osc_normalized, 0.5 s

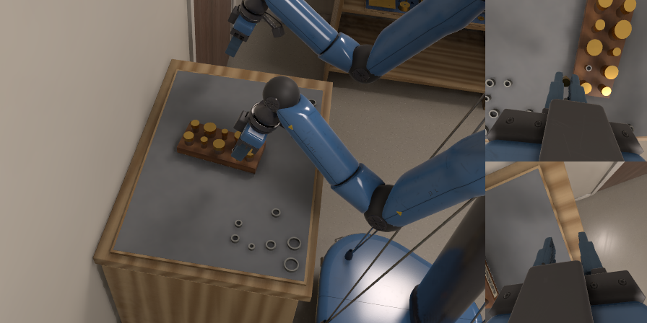R 610 -358 114, 34 -5 -94, -16 -99 0, 40. L 533 14 111, 36 -5 -93, -16 -99 -1, 13. Base. Camera 435 811 1070, 7 -62 -78, -99 -16 4

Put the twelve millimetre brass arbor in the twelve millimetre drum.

[0.000, 0.000, 0.000, 0.000, 0.000, 0.000, 0.15, 0.086, -0.278, -0.115, -0.006, -0.042, 0.006, 0.83, 0.000, 0.000, 0.000]
